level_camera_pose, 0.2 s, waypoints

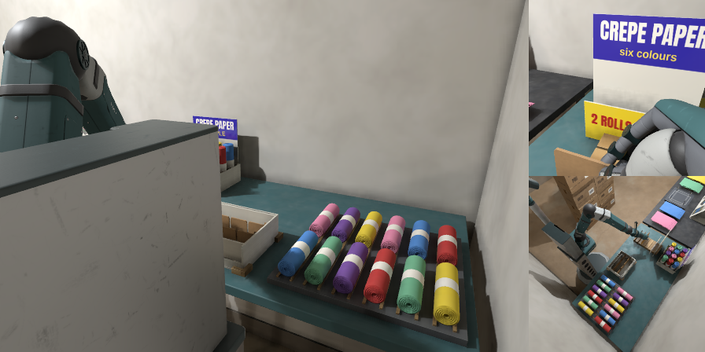R -412 350 961, -52 79 33, 49 -4 87, 0, tips 15 41 124, 21 54 125, 4 54 125. Base. Camera 432, 0 32 95, 100 0 0
R397587490448579533549496587000t500500500i500500500m500500500 B500500500

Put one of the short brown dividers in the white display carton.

R397583490448579533549496587000t502519492i499487495m500494497
